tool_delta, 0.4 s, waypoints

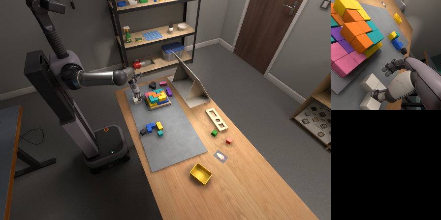R -222 934 937, 0 100 0, 39 0 -92, 45, tips 13 11 105, 20 70 105, 5 68 106, -8 34 55. Base. Camera 1820, -1 76 65, 100 1 0

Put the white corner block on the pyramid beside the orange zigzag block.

R500500530500500500493t500502499i500495500m500497500r500500500 B500500500
